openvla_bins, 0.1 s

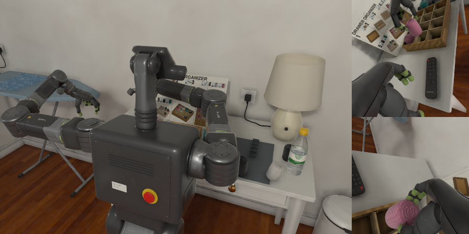R -150 -20 1262, 3 88 48, -37 -44 82, 45, tips 15 15 124, 23 75 125, 6 74 125, -10 43 56, -22 42 51. L -455 -23 1261, 4 87 48, -95 18 -24, 61, tips 15 -9 125, 24 -85 126, 6 -85 126, -10 -40 66, -21 -39 60. Camera 738, -4 -88 -48

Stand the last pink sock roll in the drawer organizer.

128 132 131 128 128 128 79 128 128 128 128 128 128 128 128 128 128 128 128 128 128 128 128 128 128 128 128 128 164 128 128 128 128 128 128 128 128 128 128 128 128 128 128 128
